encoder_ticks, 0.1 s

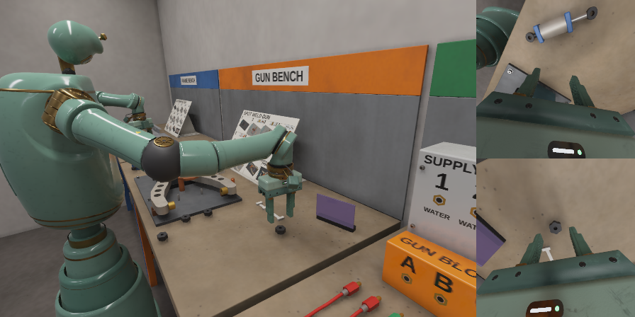R joints 62 58 -52 68 107 -109 -48, 510 -504 909, -1 0 -100, -100 6 1, 52. L joints 69 93 -70 139 114 -91 10, 309 345 984, 6 -11 -99, 89 46 1, 59. Torso joints 341. Base. Camera 117 -1027 1287, 44 85 -30, 88 -48 -6
2749,2713,1453,2820,3261,806,1505,52,2834,3108,1249,3626,3345,1011,2165,59,341,0,0,2048

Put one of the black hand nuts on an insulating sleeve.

2735,2707,1453,2817,3241,830,1494,52,2834,3109,1249,3626,3345,1011,2165,59,341,0,0,2048
